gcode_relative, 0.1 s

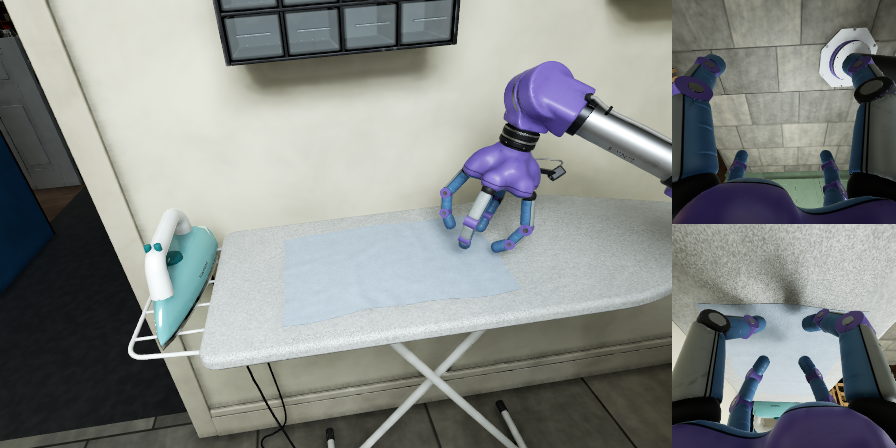R 593 -437 924, 21 19 -96, -8 98 18, 76, tips 0 -48 179, 48 0 179, 0 48 179, -47 0 179. L 444 405 1081, 0 0 -100, 0 -100 0, 195, tips 0 110 179, 110 0 179, 0 -110 179, -110 0 179. Camera 360 209 1357, 58 -63 -52, -76 -65 -7

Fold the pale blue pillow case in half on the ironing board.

T1 G91 G1 X1.4 Y1.5 Z-2.7 A0.0 B0.0 C0.0 S76.8
